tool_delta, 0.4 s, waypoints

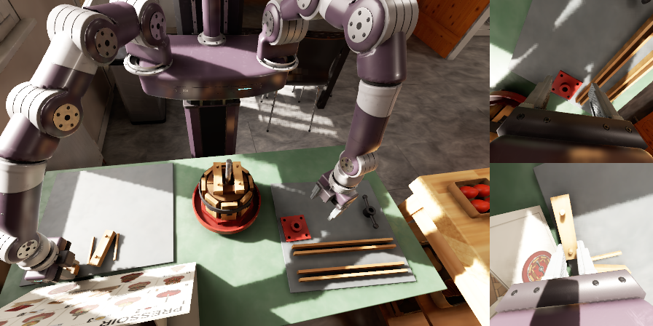R -417 732 158, 0 100 0, -9 0 100, 24. L 295 629 331, 0 100 0, 50 0 -87, 70. Base. Camera 760, 7 80 60, 100 -9 0

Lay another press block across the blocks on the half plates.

R501500469500500500477 L500500500 B500500500
